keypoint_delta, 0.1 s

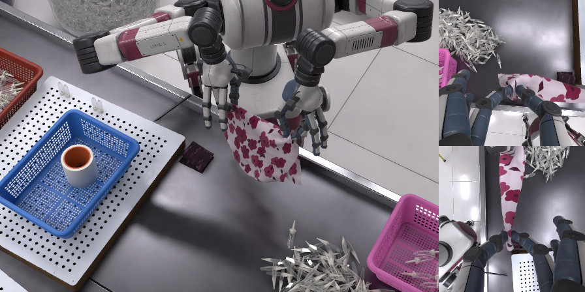R 24 1381 1094, 26 93 -25, -48 -10 -87, 0, tips 0 -14 145, 23 78 145, 0 3 147, -23 78 145. L 173 1382 1004, -18 90 -39, -84 7 54, 0, tips 0 15 145, 23 -78 145, 0 -2 147, -23 -78 145. Camera 1647, 0 82 57, 100 0 0

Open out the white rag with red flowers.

R535483528502501505498500498t500510496i500501500m500485493r500500500 L540488536487492488495491484t500486494i500500500m500522488r500500500
